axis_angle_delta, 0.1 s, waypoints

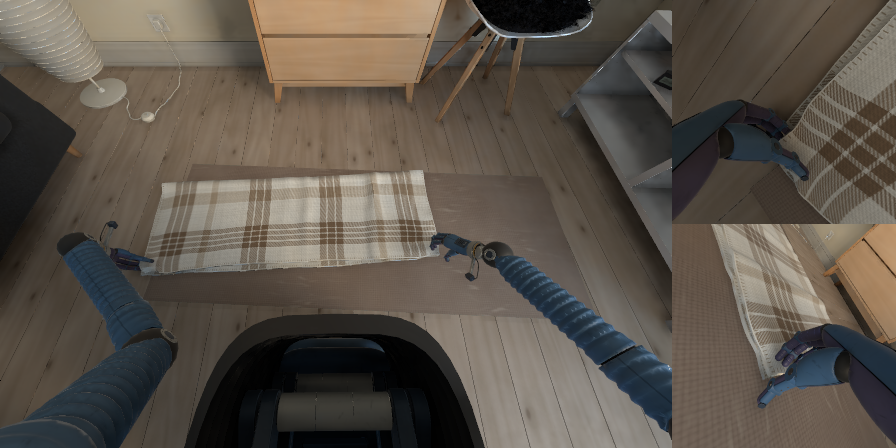R 570 -446 40, 3 2 -100, 74 67 4, 55, tips 15 6 144, 23 77 142, 6 77 142, -11 78 138. L 543 763 45, -2 -59 -81, -3 -81 59, 45, tips 15 -11 144, 23 -71 142, 6 -71 142, -11 -72 137. Camera 276 -1 981, 42 -1 -91, -1 -100 0

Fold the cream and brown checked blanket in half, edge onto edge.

right position: 0.1 0.0 -0.1; rotation: -0.95 0.28 -0.14 0.4; gripper: 5.6; thumb: 0.0 0.0 0.0; index: 0.0 0.0 0.0; ring: 0.0 0.0 0.0
left position: -0.3 0.0 0.0; rotation: -0.86 0.48 -0.17 0.1; gripper: 4.6; thumb: 0.1 0.1 -0.1; index: 0.0 0.0 0.0; middle: 0.0 0.0 0.0; ring: 0.0 0.0 0.0
